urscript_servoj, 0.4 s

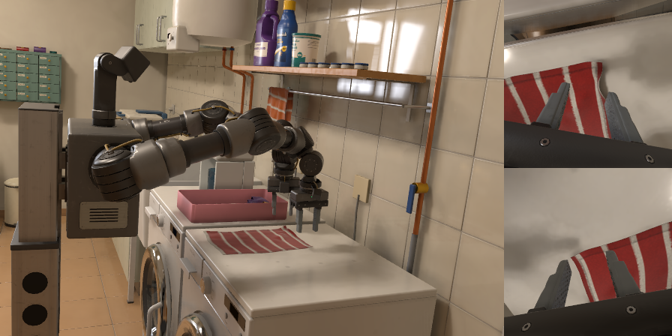R joints 111 -4 -130 52 -66 39 58, 669 -98 923, 4 0 -100, -100 -1 -4, 46. L joints 108 -4 -123 50 -72 35 34, 664 86 923, 4 -2 -100, 93 -35 5, 46. Torso joints 636. Base. Camera -46 -1429 1375, 35 92 -18, 94 -34 8
servoj([1.9289, -0.0718, -2.2766, 0.9072, -1.1534, 0.6867, 1.0096]) # right
rq_move(149) # right
servoj([1.8935, -0.0701, -2.1546, 0.8672, -1.2604, 0.6066, 0.5920]) # left
rq_move(148) # left
set_torso([0.636])
set_base([0.000, 0.000, 0.0000])

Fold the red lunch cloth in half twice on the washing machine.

servoj([2.0023, -0.0026, -2.1762, 1.0848, -1.1885, 0.5998, 1.0868]) # right
servoj([1.9687, -0.0079, -2.0906, 1.0362, -1.2792, 0.5533, 0.9468]) # left
set_base([0.000, 0.000, -0.0004])
